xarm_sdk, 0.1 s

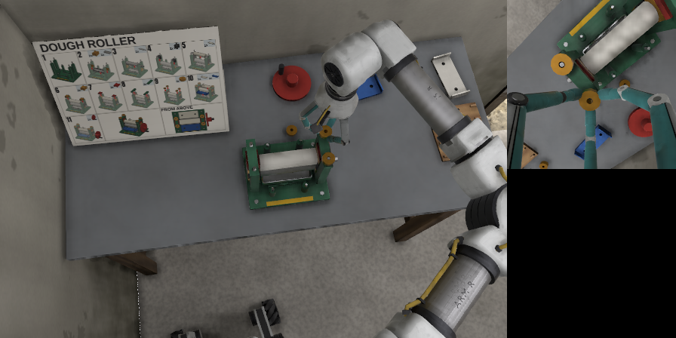R 535 -392 188, 0 0 -100, 99 16 0, 22, tips 0 -20 198, 14 7 197, -14 6 198. Base. Camera 182 -110 1179, 30 -9 -95, -30 -95 0
arm.set_servo_cartesian([535.0, -391.7, 187.8, -180.0, 0.1, 99.2])
arm.set_gripper_position(105)
arm.move_thumb(0.0, -19.9, 198.2)
arm.move_index(14.5, 7.2, 197.4)
arm.move_middle(-14.0, 6.4, 197.9)
base.move(0.0, 0.0, 0.0)

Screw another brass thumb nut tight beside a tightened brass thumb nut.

arm.set_servo_cartesian([535.1, -389.9, 189.9, -180.0, 0.1, 99.2])
arm.set_gripper_position(116)
arm.move_thumb(0.0, 9.6, 187.2)
arm.move_index(-14.7, -15.6, 181.3)
arm.move_middle(16.8, -16.5, 180.5)
base.move(0.2, 0.0, 0.0)
